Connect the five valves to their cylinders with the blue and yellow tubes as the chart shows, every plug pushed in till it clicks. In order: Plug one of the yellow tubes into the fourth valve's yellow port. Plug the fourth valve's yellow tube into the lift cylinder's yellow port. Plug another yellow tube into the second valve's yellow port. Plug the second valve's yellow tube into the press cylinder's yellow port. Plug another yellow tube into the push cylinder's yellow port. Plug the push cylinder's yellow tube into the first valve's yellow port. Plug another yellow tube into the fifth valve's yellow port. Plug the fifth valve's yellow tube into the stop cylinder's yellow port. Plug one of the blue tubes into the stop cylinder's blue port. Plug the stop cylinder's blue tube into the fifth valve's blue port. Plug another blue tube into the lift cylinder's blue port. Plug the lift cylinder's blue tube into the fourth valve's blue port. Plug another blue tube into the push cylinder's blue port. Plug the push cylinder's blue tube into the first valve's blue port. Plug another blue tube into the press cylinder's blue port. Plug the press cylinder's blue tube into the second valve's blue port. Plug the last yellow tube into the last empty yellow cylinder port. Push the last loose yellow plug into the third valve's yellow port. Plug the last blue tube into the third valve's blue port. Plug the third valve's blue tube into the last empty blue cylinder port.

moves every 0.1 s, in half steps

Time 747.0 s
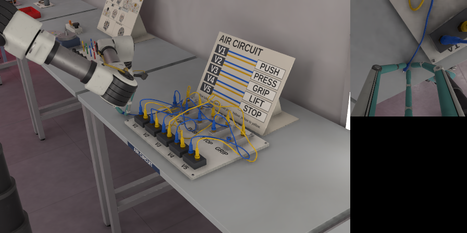C529 R433725680489599508442500418016t500486700i512507700m488507699e442651583

R498520500
R498512500
R496508500
Rt500503500i500499501m499500500
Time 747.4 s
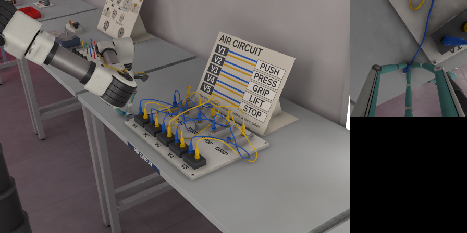C529 R433726680489599508442500419015t500486700i511507698m488508699e442652583

Rt500505500i498498501
Rt500501500
Rt500505498i497497499m505496498
Rt500516494i484489493m519488492
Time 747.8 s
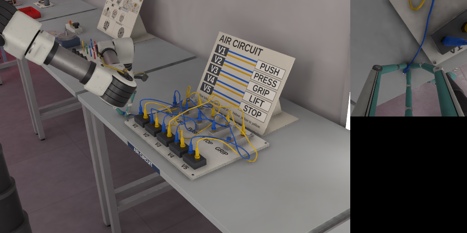C529 R433726681489599508442501419012t500488699i509506698m489507699e442652583

Rt500526489i472483486m531482485
Rt500529487i470480483m532480483
Rt500528488i473481484m527480484
hold
Rm526480485
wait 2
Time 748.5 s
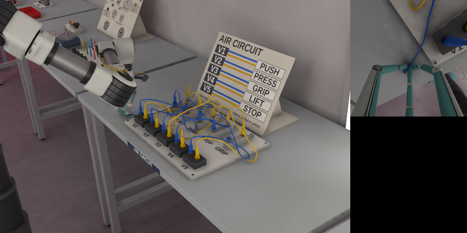C529 R433726681489599509442501419004t500490698i504506697m496507697e442652583

R494492497
R494480497
R494462497
R496444498t500520492i482486490m518485490e508488499
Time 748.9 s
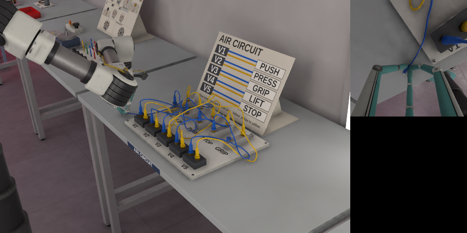C529 R433723680489599508442500419004t500490698i504506697m496507697e442651583

R498442498t500519493i483487491m517486491
R498448500
R498460500
R496470500
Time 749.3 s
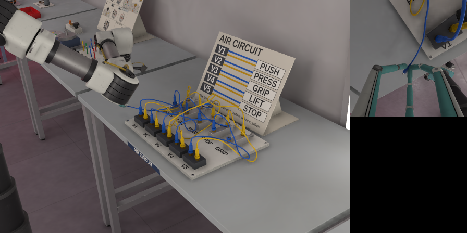C529 R433716680489599508442500419005t500489698i504506697m496507697e443650583

R498480500
hold
R498494500
hold
hold
